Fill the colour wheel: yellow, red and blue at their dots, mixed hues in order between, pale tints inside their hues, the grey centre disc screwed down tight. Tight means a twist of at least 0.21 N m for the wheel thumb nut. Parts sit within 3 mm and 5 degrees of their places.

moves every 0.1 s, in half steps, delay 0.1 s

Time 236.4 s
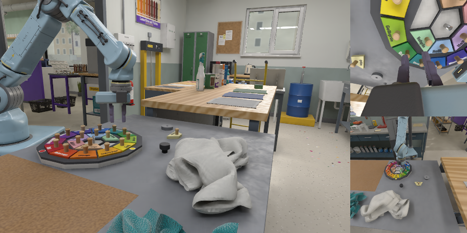C514 R463548430500600499403500478025e401454462

R587496537502518501500
R587502537500518500500
R587506537500518500500
R585508537501516498504
R580514533501514498500
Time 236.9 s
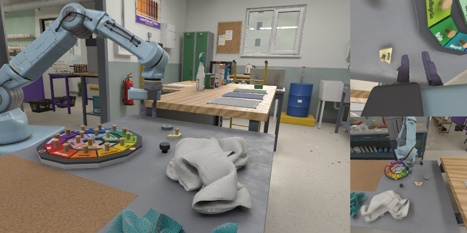C514 R486548440499600499400499495025e416467467

R574516531501514498500
R566518524501512498497
R552518520501510498500
R536524513
R523528507500504500500
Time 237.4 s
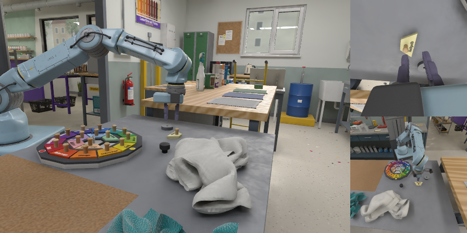C514 R505552448500600500400500507026e428485468

R512526502500504500500
R504522499
R500512500
R500504500
hold
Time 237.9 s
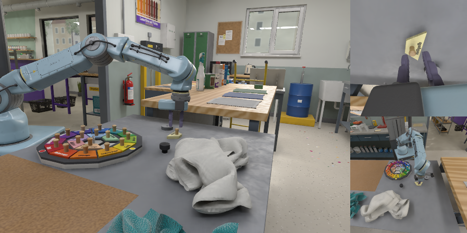C514 R508558449499600500400499510026e431490468

hold
R501502498501500498500
R502508499
R501512498
R500516500
R498516499
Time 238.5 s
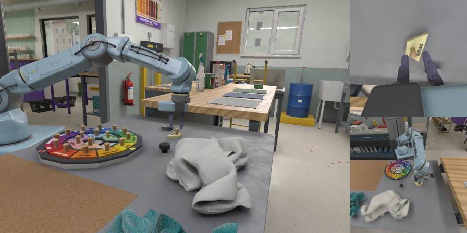C514 R509560448500600500400500510026e431491468

R499516502
R499512502
R502508501
hold
R500502500
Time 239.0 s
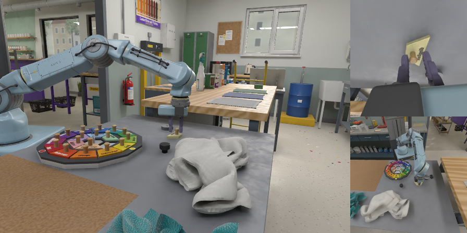C514 R509563448500600500400500510026e432492468

R500500500500500500485
R500500500
hold
hold
hold
